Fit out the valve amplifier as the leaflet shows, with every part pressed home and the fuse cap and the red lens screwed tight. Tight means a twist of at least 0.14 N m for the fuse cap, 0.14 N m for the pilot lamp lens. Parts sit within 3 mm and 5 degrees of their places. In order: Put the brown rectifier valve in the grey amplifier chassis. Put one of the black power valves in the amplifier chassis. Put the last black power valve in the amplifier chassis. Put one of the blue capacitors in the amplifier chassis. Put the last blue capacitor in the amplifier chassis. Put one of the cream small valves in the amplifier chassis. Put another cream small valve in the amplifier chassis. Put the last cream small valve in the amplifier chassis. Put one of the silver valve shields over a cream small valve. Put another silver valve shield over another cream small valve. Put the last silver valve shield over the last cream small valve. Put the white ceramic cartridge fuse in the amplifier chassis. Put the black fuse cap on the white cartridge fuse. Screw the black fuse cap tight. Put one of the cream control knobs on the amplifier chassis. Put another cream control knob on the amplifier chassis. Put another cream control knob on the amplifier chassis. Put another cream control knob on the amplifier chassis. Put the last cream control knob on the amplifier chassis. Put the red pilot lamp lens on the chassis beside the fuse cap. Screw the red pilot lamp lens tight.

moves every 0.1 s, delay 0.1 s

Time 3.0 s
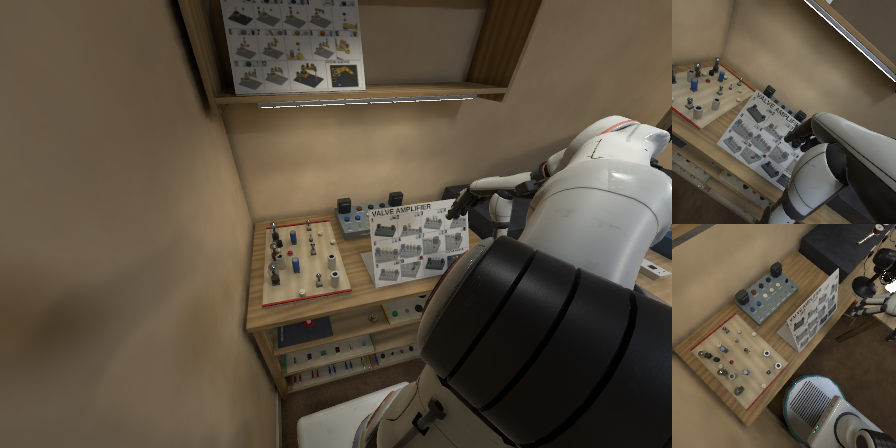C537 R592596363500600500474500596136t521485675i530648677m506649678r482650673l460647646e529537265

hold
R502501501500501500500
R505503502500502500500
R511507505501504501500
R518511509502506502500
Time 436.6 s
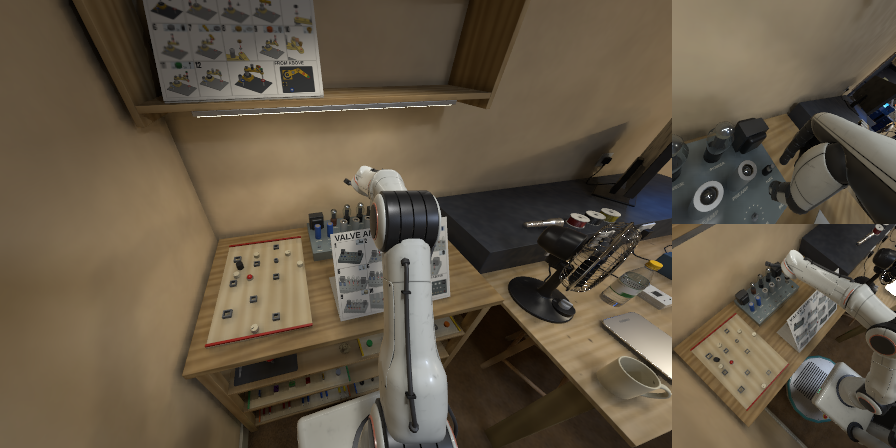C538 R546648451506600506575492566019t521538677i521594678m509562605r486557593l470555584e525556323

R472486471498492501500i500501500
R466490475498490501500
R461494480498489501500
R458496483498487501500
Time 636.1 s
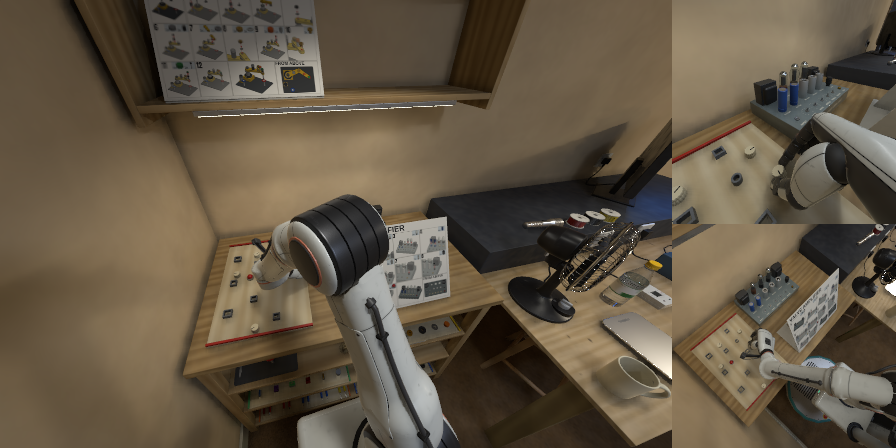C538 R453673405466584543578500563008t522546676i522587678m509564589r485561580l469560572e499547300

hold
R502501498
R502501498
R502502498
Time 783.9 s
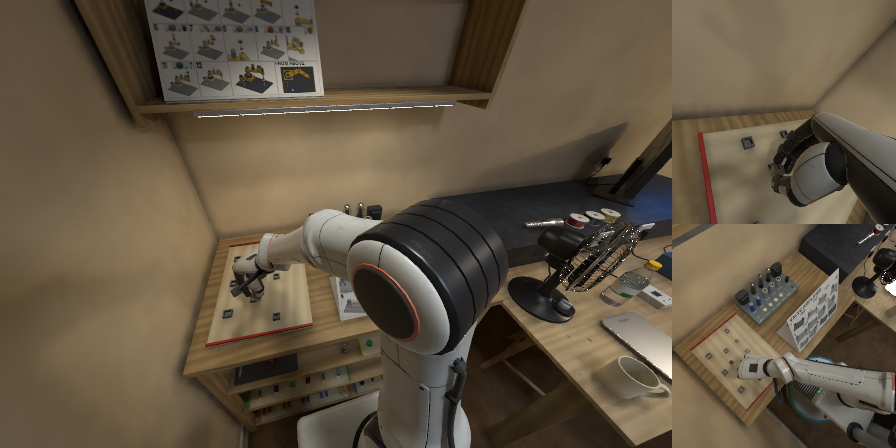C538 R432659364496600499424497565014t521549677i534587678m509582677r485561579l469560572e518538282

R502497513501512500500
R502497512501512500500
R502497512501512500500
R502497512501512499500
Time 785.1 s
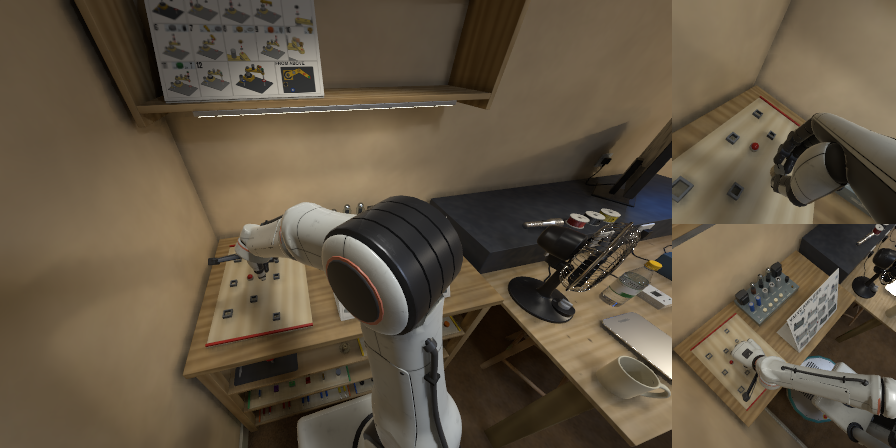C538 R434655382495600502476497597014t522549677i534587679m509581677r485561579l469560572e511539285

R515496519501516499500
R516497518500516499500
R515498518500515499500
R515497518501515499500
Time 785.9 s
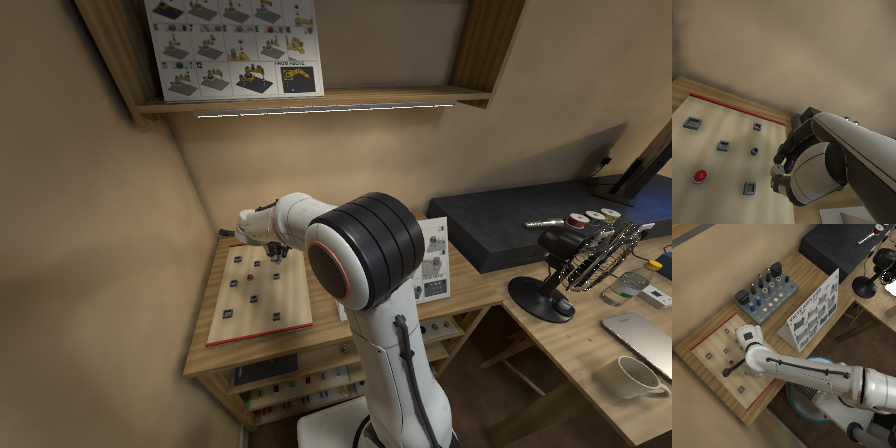C538 R446652399497600504522497597014t522549677i534587679m509581677r485561579l469560572e506542292

R516497517500515499500
R522497518501514499500
R528497518501512499500
R535497518500510500500
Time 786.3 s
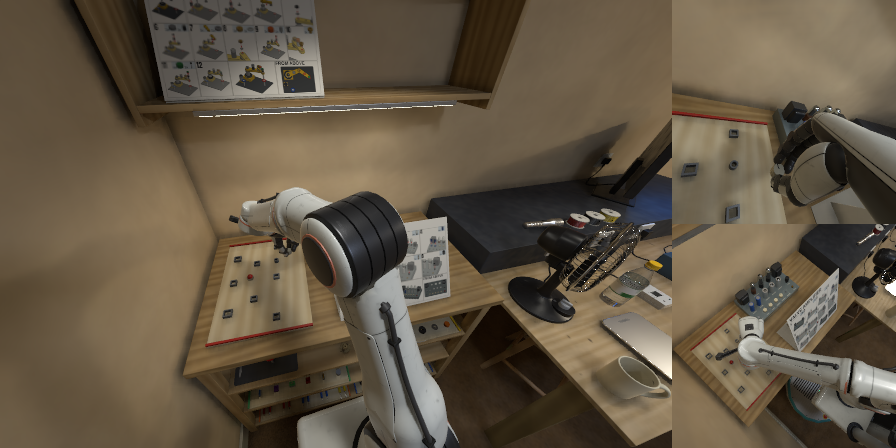C538 R452651406498600504541497591014t522549677i534587679m509581677r485561579l469560572e503545297

R540497518500509500500
R542496518500509499500t502520494i498485495
R541495518501509499500
R540496518501508500500
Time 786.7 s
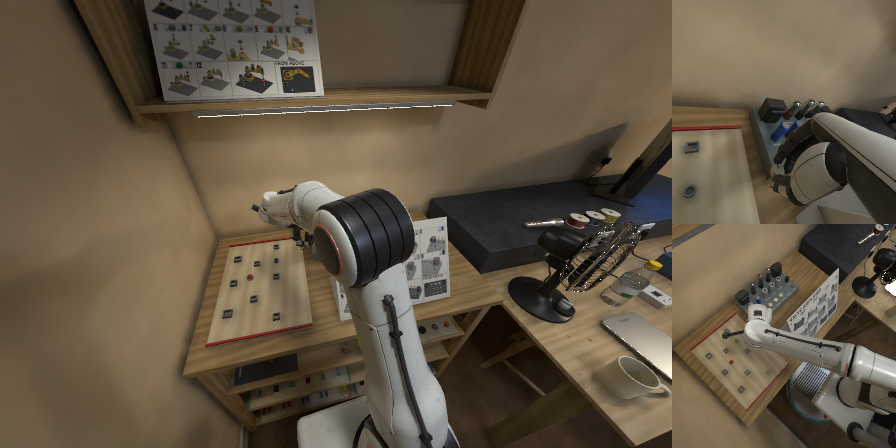C538 R468650414499600504554497584014t522549677i534587679m509581677r485561579l469560572e506545301

R541496517500508500500
R541496516500507499500
R542497515501505499500
R543498513
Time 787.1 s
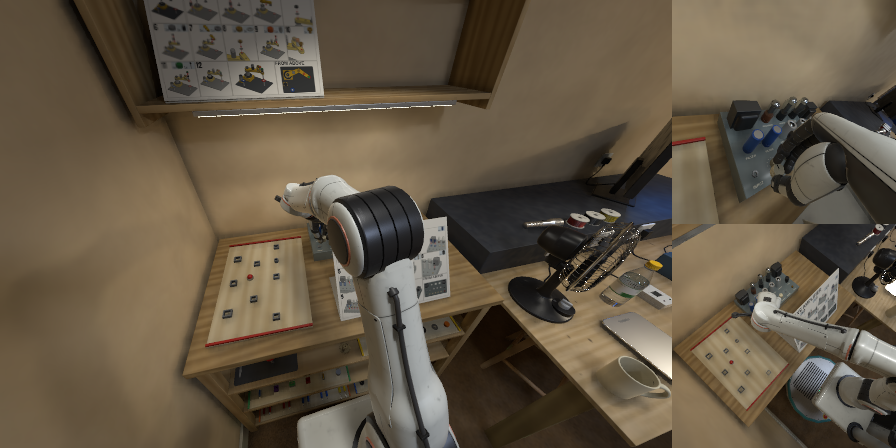C538 R486649422499600504563498577014t521549677i535586679m509581677r485561579l469560572e510546304

R544499511
R543499511500499499500
R542499510
R544499511501499499500
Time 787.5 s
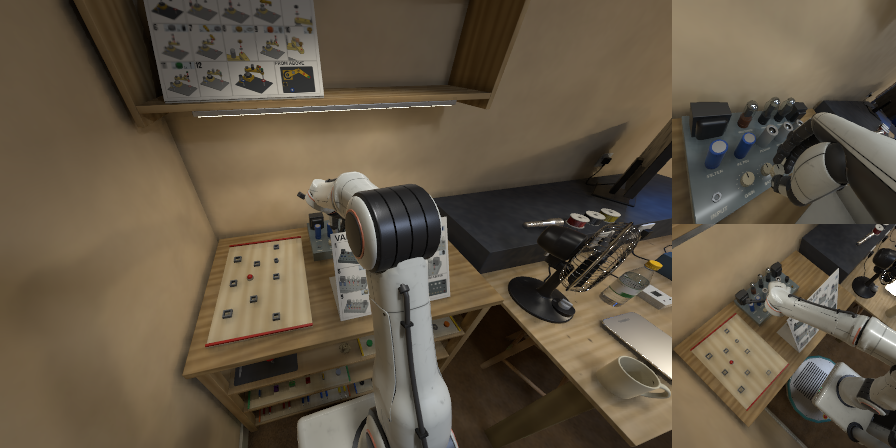C538 R506649428499600504564498577014t521549677i535586679m509581677r485561579l469560572e516546305

R543500511501499500500t504520494m499494498
R543501512501498500500
R542503513501496500500
R541505514501494499500
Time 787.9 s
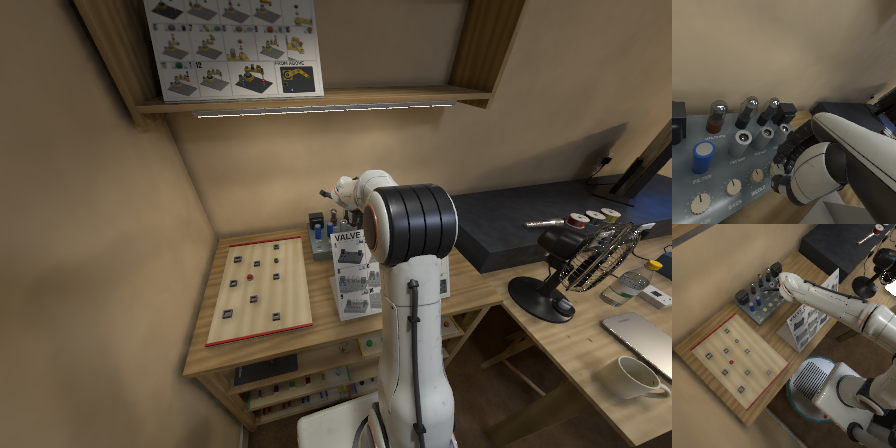C538 R523649433499600504562498578013t521549677i535587679m509581678r485561579l469560572e521546307

R539508514501493499500i496484494m500495498
R530513513501495500500
R519516509501498500500
R509515505
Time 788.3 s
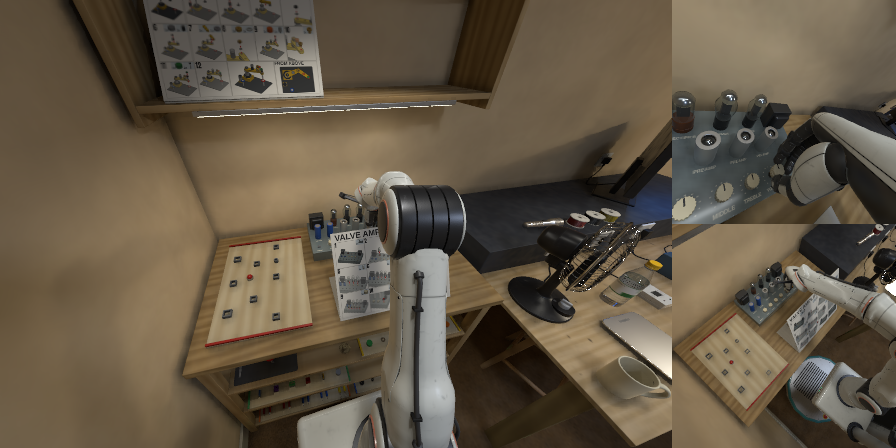C538 R537653440499600504555498584013t521549677i534587678m508580677r485561579l469560572e526548313

R503510501
hold
R499500499
hold
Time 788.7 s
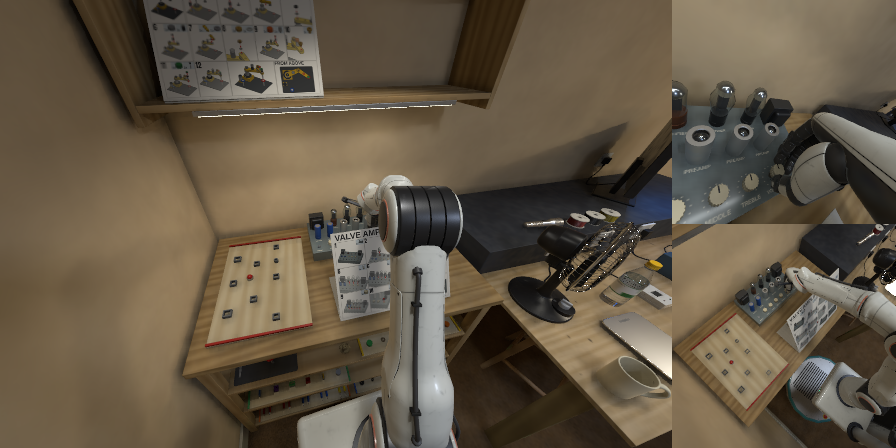C538 R540659441499600504555497584013t522549677i534587678m508580677r485561579l469560572e527550315

hold
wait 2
Rt503521493m500497498
hold
R500498499
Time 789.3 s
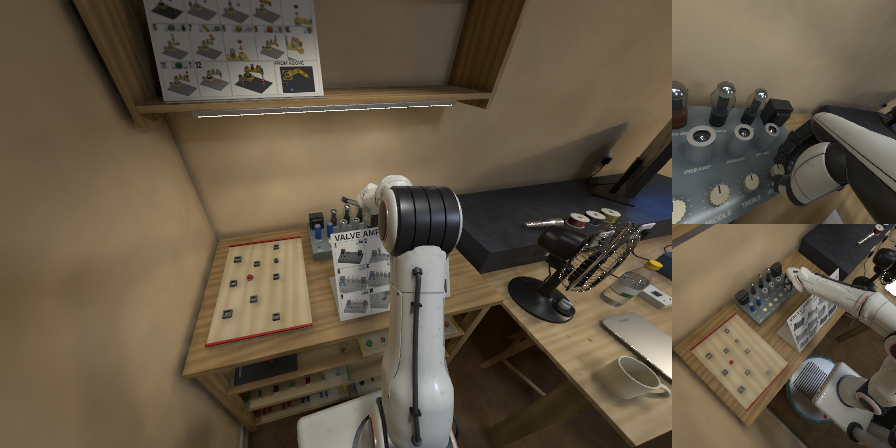C538 R539658442499600504555497584013t521549677i534587678m508580677r485561579l469560572e526550315

hold
hold
hold
R500500499
R499501499
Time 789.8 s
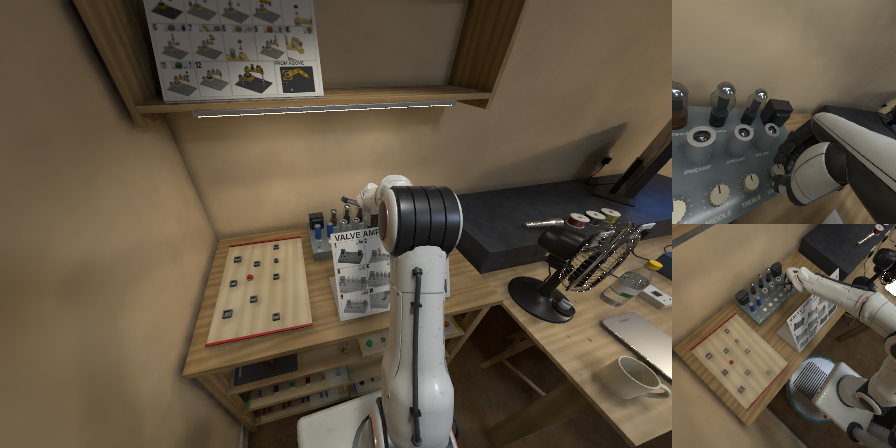C538 R539658442499600504555497584013t521549677i534587678m508581677r485561579l469560572e526550315

R499502499
hold
R500501499
hold
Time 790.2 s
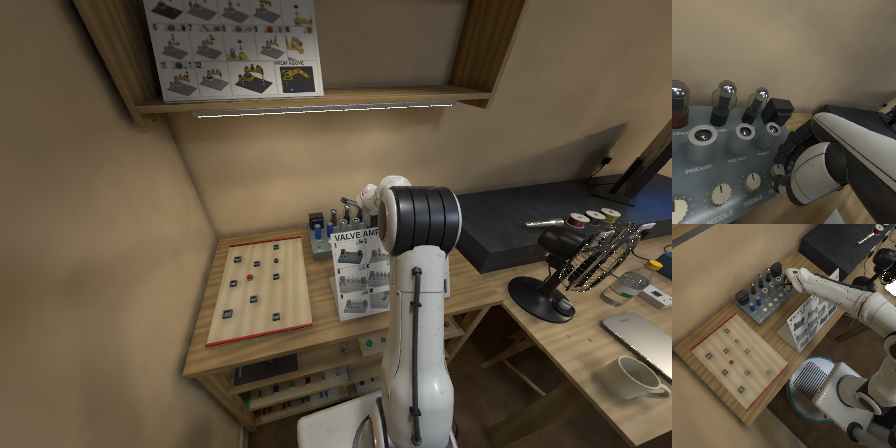C538 R539659442499600504555497584013t521549677i534587678m508581677r485561579l469560572e526550316

R500501499
R501501499
R501501499
R501502499
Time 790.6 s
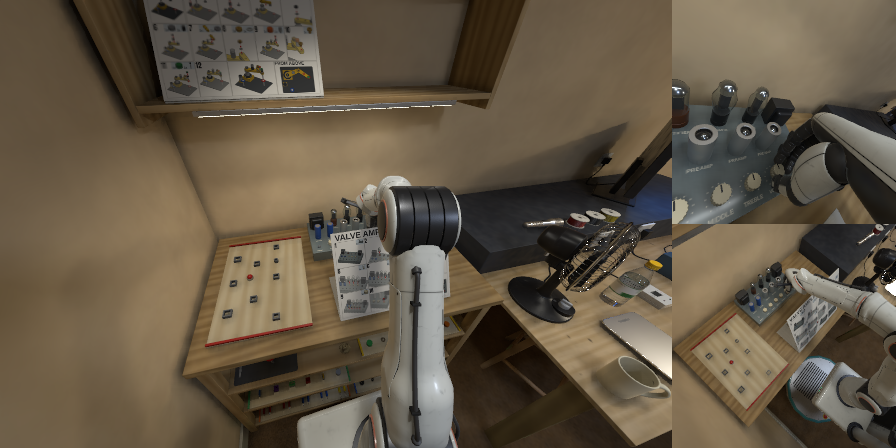C538 R539659442499600504555497584013t521549677i534587678m508580677r485561579l469560572e526550316

R500503499
hold
R501500499
R501500499m500497499
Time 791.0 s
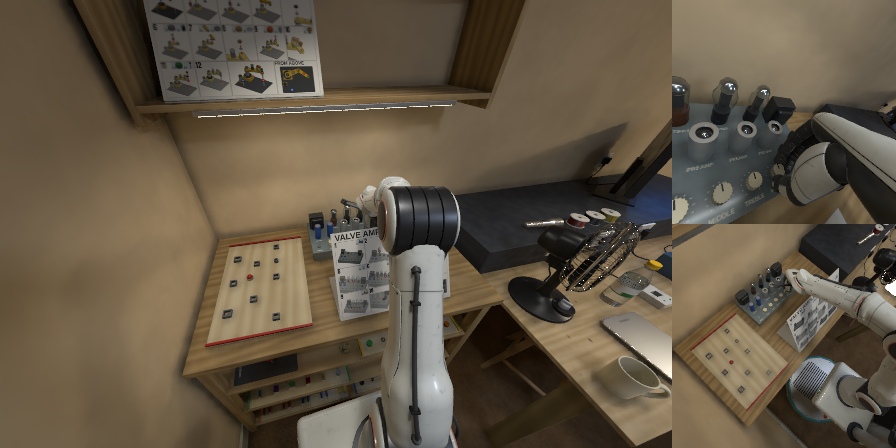C538 R540661441499600504555497584013t521549677i534587678m508580677r485561579l469560572e528551315

R501501499
R500502499
hold
R501501499
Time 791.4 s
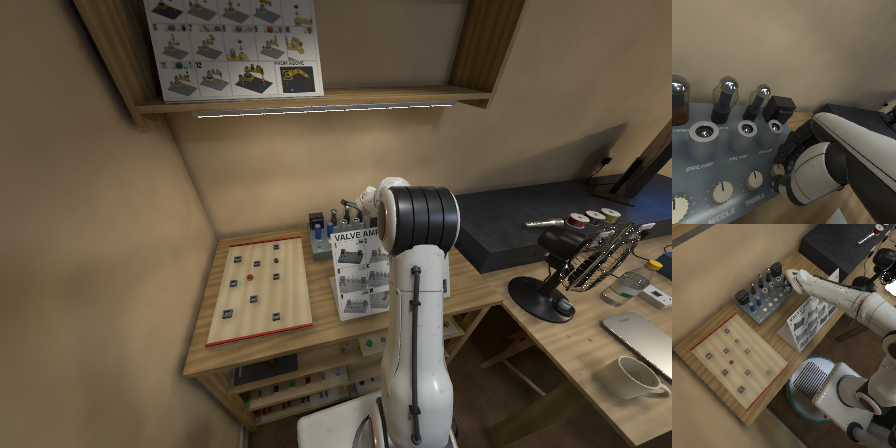C538 R539661442499600504555497584013t521549677i534587678m508581677r485561579l469560572e526551316

R501502499
hold
R500502499
R501502499
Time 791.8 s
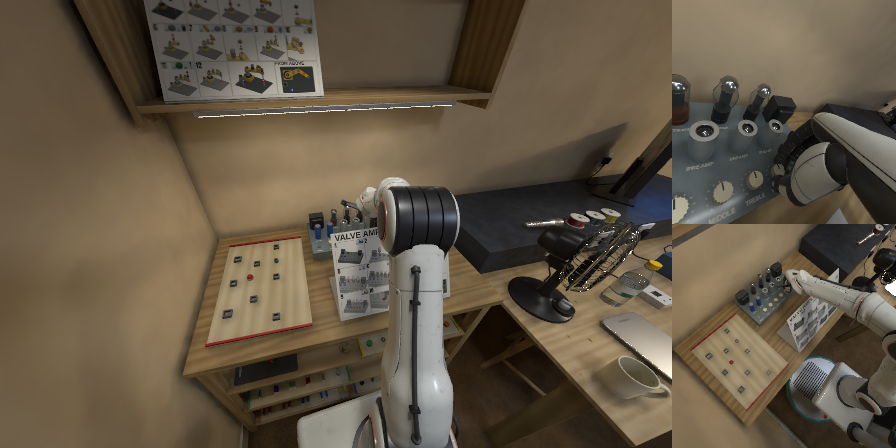C538 R539662442499600505555497584013t521549677i534586678m508580677r485561579l469560572e526551317

R501503499
R500499499
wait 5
R501499499
hold
Rt504520494m500498500
hold
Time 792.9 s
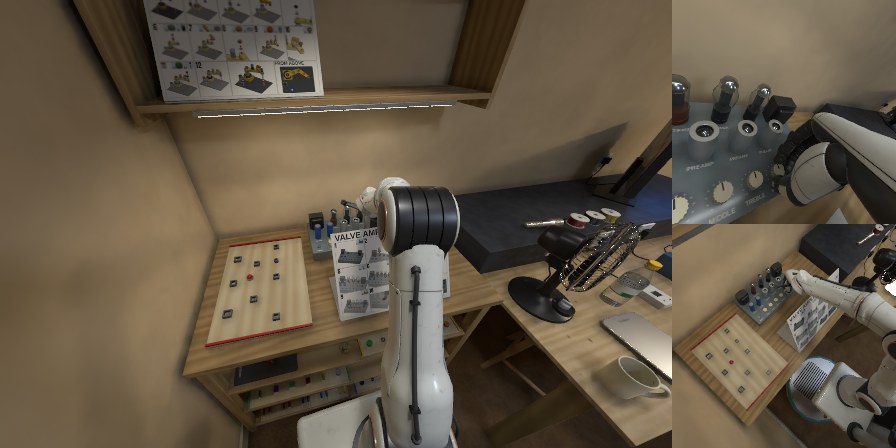C538 R540661441499600504555497584013t521549677i534586678m508580677r485561579l469560572e528551315

hold
R501499499
hold
hold
R501498499
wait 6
Rt502510497i499492497m500499499
Rt499500500i500499500m500499500
Rt500499500i500501500m500501500
R500498500t500499500i499501500m500502500
Rt500499500i499502500m500503500
Rt500498500i500503500m500504500
R500499499t500495499i500505499m500508500r500498505l501497503
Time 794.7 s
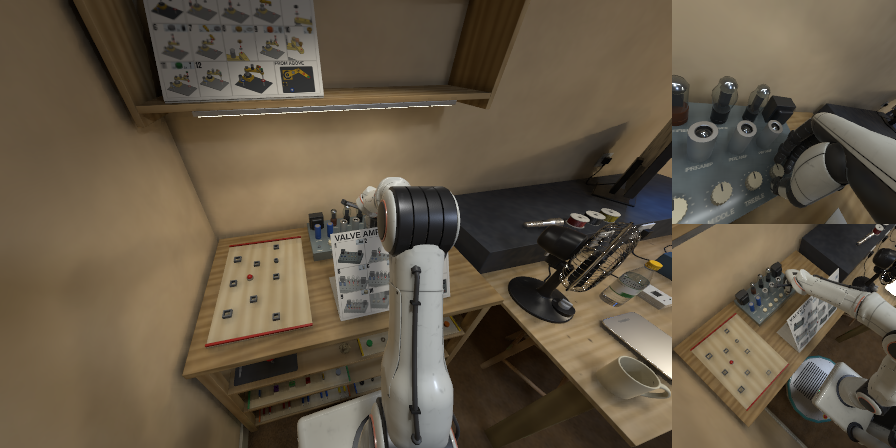C538 R539661442499600504555497584018t521546677i534589678m508582678r485561579l469560572e526551316

Rt500496499i500503500l500498504
Rt500498499i500499500r500497510l501497508
Rr500499506l500500505
Rr500500505l501500503
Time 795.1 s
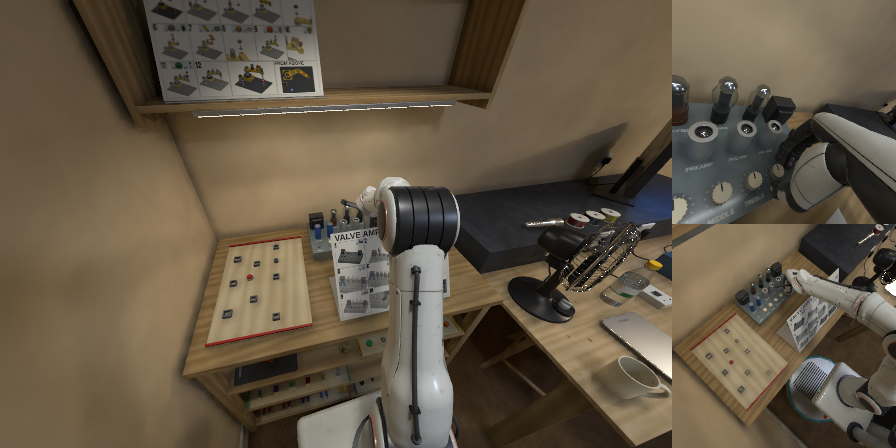C538 R539661442499600504555497584028t521542676i533593678m509590678r485559585l469557577e526551316

R500498499t500501500r500500503l501500502
R500497499r500500503l501500502
R500495499r500500503l500500502
R501494499500502500500r500499502l500500502
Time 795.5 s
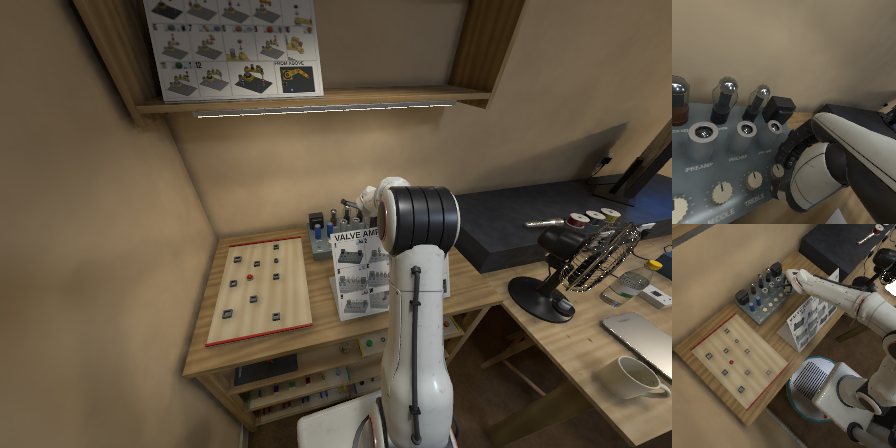C538 R539661442499600504555497584026t521543676i534590678m509590678r486558591l470556581e526551316

R500491499
R500489499500502500500r500499501l501499502
R500488500500503500500
R499488499500503500500
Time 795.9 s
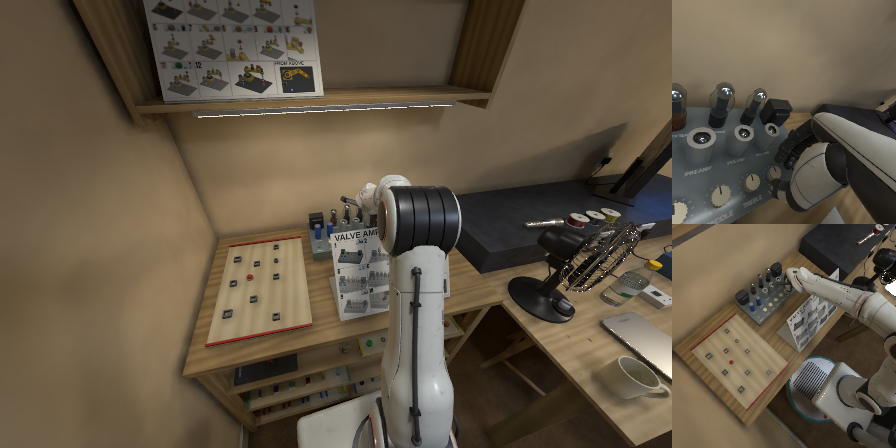C538 R539658441499600504557497582026t521543676i534590678m509590678r486557594l470556584e526550315

R498488497500502500500
R498490496
hold
hold
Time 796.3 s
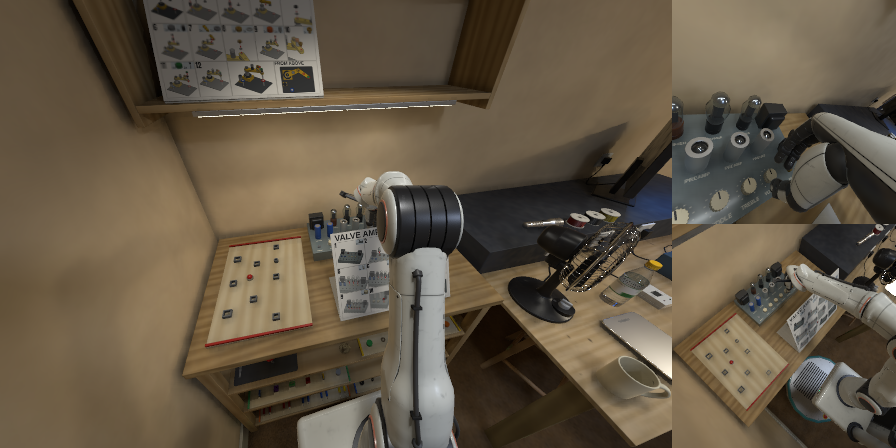C538 R539653441499600505560497580026t521543676i534590678m509590678r486557594l470556584e525549313

hold
hold
R496497497500501500500
R491494495500502500500
R482490492501503500500
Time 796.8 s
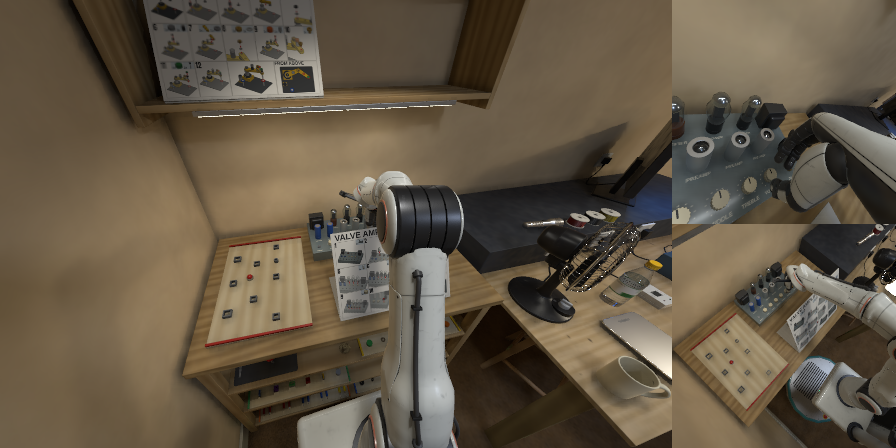C538 R538653441499600504560497580026t521543676i534590678m509590678r486557594l470556584e525549313

R474488489501503500500
R465490487500503499500
R460493486499503499500
R456497486
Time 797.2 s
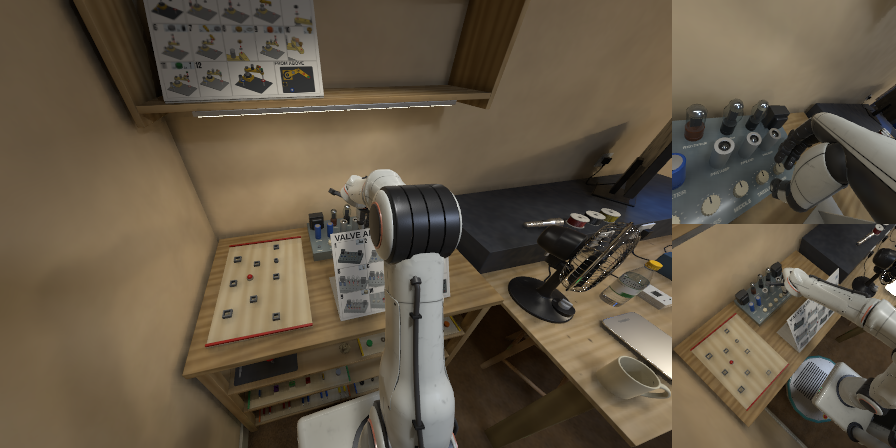C538 R527648437500600506564496577026t521543676i534590678m509590678r486557594l470556584e521546309

R456498486
R456498486500501501500
R457498485
R457499485
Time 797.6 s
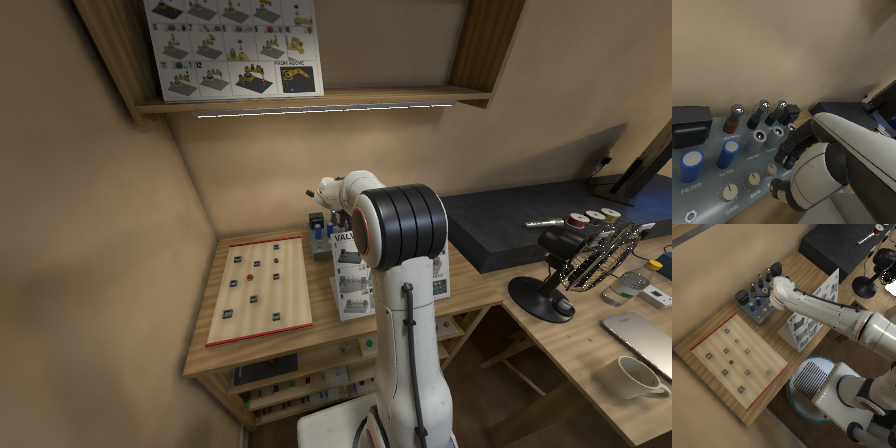C538 R509647430500600506565495575026t521543676i534590678m509590678r486557594l470556584e517545305

R456500486499500500500
R456500486
R456500485499497501500
R458501484499494501500
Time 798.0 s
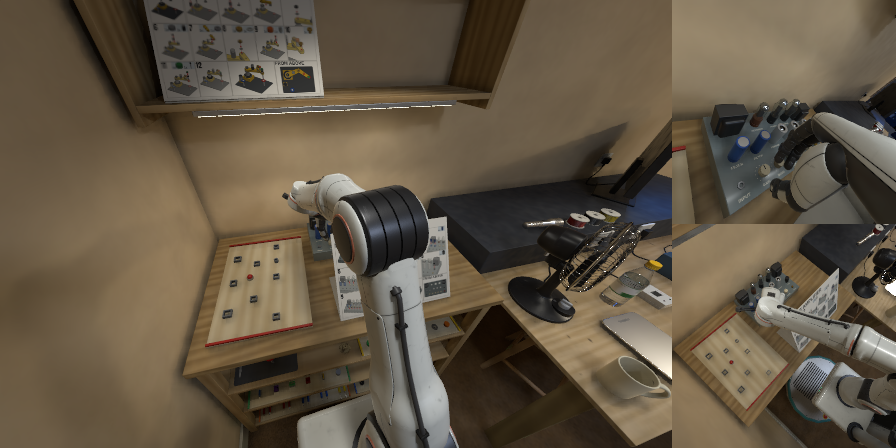C538 R490648424501600506566495575026t521543676i534590678m509590678r486557594l470556584e511546304

R460504483498492500500
R460505483498490500500
R459504483499490501500
R459503483499490501500
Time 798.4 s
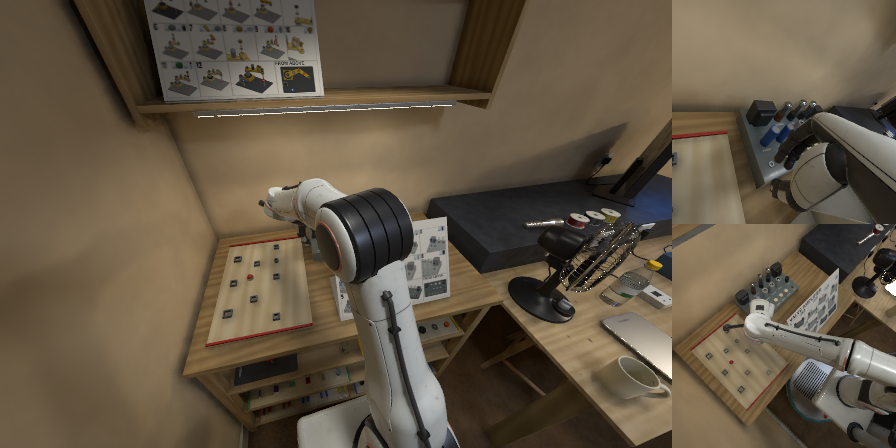C538 R474649418501600504559496581026t521543676i534590678m509590678r486557594l470556584e506546302

R458503483499490501500
R458504483499490501500
R459505483499489501500
R460507483499489501500
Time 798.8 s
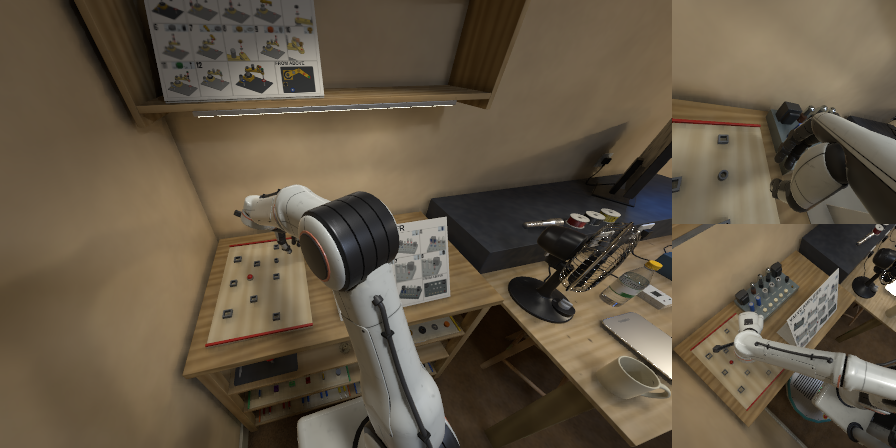C538 R455651411500600503546497589026t521543676i534590678m509590678r486557594l470556584e501547300

R460508483499489501500
R460508482499488500500
R461508482499488500500
R461507482499489501500
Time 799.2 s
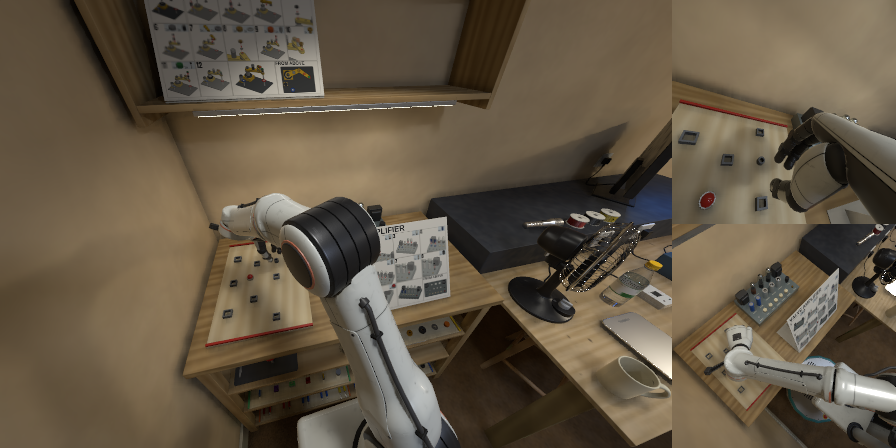C538 R435655402501600502528498596026t521543676i534590678m509590678r486557594l470556584e496549300

R461508482499489501500
R466510485499490501500
R473511488499492501500
R484511492
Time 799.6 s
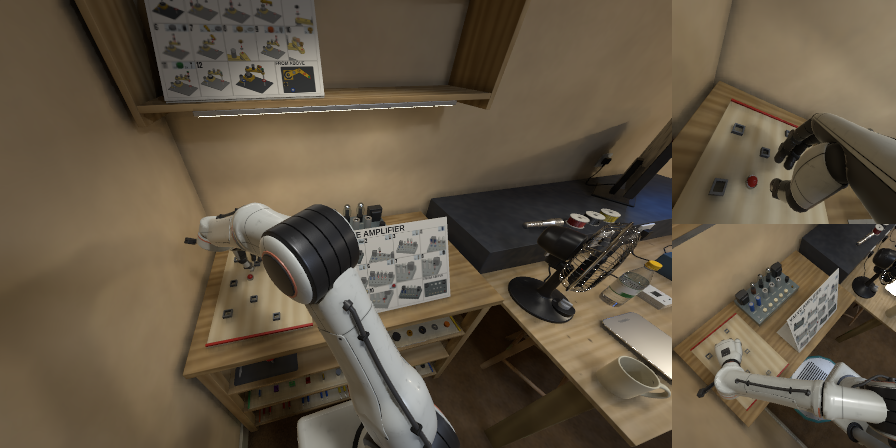C538 R420658396501600501514499599026t521543676i534590678m509590678r486557594l470556584e490551300

R492508496500498501500
R498504498
hold
hold
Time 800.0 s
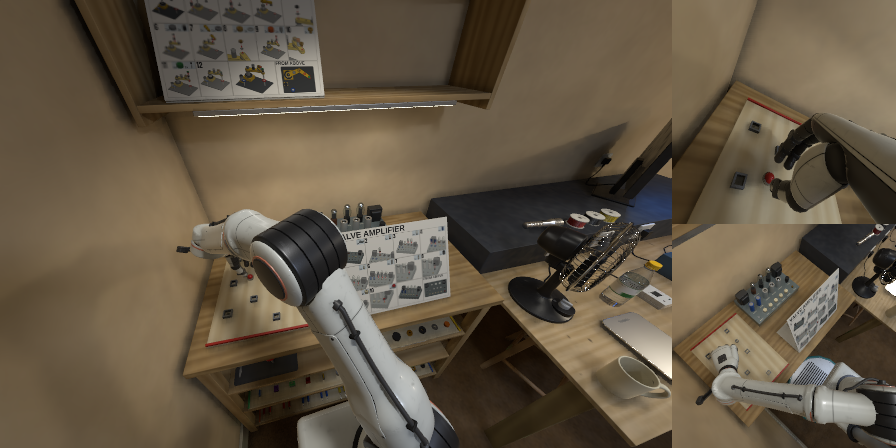C538 R413663393501600500508500600026t521543676i534590678m509590678r486557594l470556584e487553300

hold
hold
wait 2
R502499500
hold
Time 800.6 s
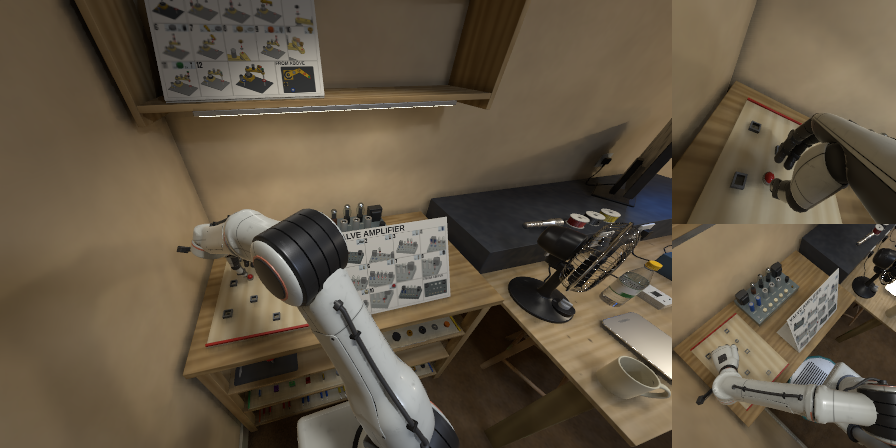C538 R413663393501600500508500600026t521543676i534590678m509590678r486557594l470556584e487553300

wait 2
Rt500498501i500503501m500499500
Rt500486503i499517503m499489491
Rt500468503i495536503m499474467
Rt500452500i491547499m500475446
